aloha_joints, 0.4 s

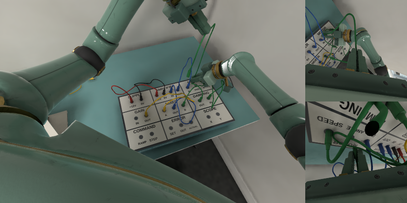R joints 66 8 -66 53 102 -68 -34, 593 31 99, 8 61 -79, -99 14 0, 11. L joints 62 20 -27 104 107 -113 -95, 535 55 373, 26 -69 -68, -24 -73 64, 3. Torso joints 317. Base. Head 26 60. Camera 134 29 606, 45 21 -87, 43 -90 0
[1.082, 0.344, -0.476, 1.808, 1.876, -1.981, -1.664, 0.02, 1.145, 0.139, -1.151, 0.917, 1.774, -1.190, -0.590, 0.10, 0.317, 0.000, 0.000, 0.000, 0.448, 1.052]

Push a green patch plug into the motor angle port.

[1.082, 0.344, -0.476, 1.807, 1.876, -1.981, -1.664, 0.00, 1.126, 0.207, -1.136, 0.980, 1.788, -1.208, -0.593, 0.00, 0.317, 0.000, 0.000, 0.000, 0.447, 1.053]
